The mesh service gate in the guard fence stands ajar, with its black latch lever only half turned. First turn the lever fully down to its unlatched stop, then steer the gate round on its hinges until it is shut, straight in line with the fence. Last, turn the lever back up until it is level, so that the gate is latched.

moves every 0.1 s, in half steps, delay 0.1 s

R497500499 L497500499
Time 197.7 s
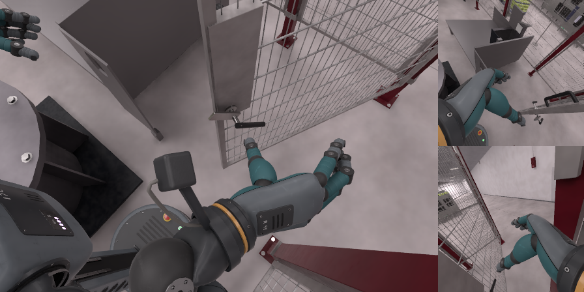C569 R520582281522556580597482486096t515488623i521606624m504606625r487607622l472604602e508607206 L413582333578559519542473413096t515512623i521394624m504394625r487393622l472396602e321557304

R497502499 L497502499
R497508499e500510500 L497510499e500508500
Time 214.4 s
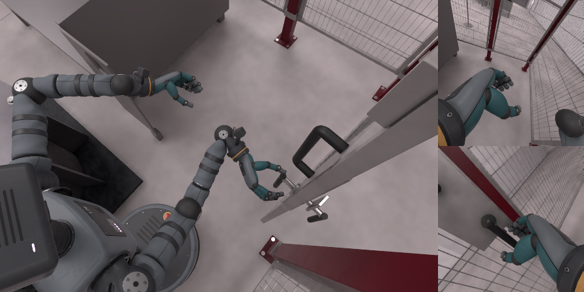C569 R536690291593530479477503403052t515513624i521580626m504580625r488581622l473583609e466694272 L469679361574557465464491407052t515487624i521420625m504420626r488419622l472417610e358647347

R510522494505506522500e504478516
R507518495502504516500
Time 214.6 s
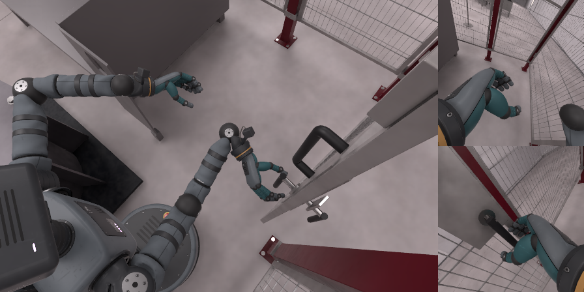C569 R537693291589539477474503403052t515513624i521580626m504580625r488581622l473583609e466692274 L469679361574557465464491407052t515487624i521420625m504420626r488419622l472417610e358647347

R503510497
R501502497501500502500
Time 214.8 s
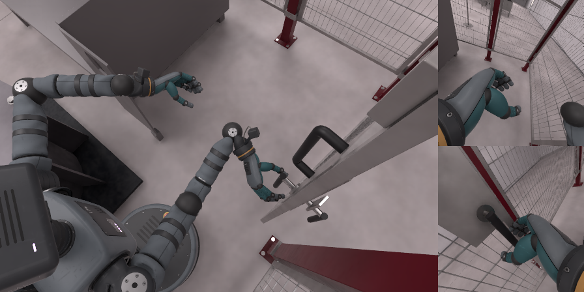C569 R538694291588542477473502404052t515513624i521580626m504580625r488581622l473583609e467691274 L469679361574557465464491407052t515487624i521420625m504420626r488419622l472417610e358647347

hold
hold
hold
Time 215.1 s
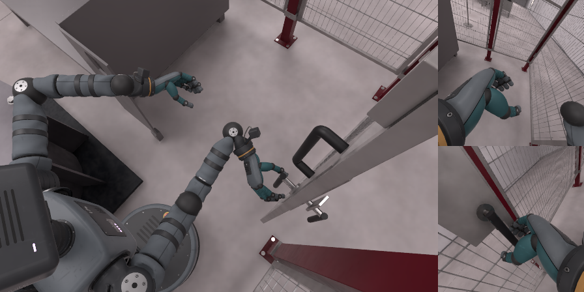C569 R538694291588542477474502404052t515513624i521580626m504580625r488581622l473583609e467691274 L469679361574557465464491407052t515487624i521420625m504420626r488419622l472417610e358647346

hold
R500500494 L503500497
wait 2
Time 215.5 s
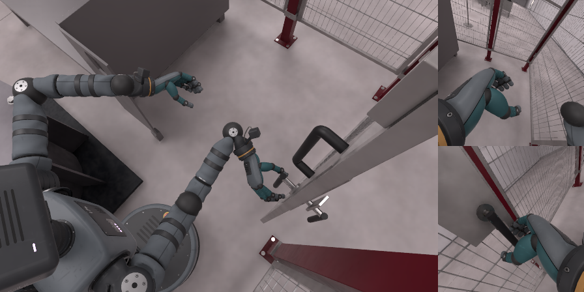C569 R538694290588542477474502404052t515513624i521580626m504580625r488581622l473583609e466691274 L470679361574557465464491407052t515487624i521420625m504420626r488419622l472417610e358647347

hold
R501510497502502510500t500505500i500495500m500495500r500495500l500496500 L498500496
